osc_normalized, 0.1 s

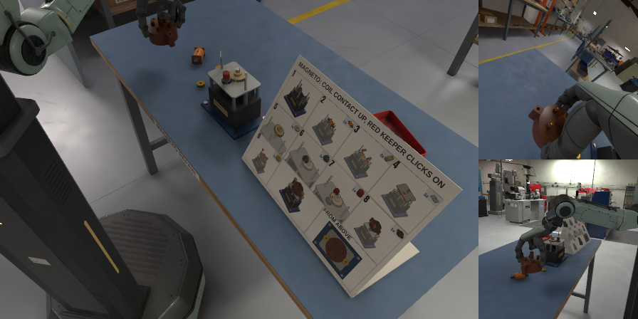R 512 -125 136, 0 0 -100, 71 -71 0, 83, tips 20 4 149, 31 105 150, 8 106 150, -14 51 67. Base. Camera -461 -545 738, 63 12 -77, 17 -99 -2

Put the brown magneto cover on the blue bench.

[0.036, 0.044, -0.131, 0.000, 0.000, 0.000, -0.16, 0.000, 0.000, 0.000, 0.000, 0.000, 0.000, 0.000, 0.000, 0.000, 0.000, 0.000, 0.000, 0.000, 0.000, 0.000]
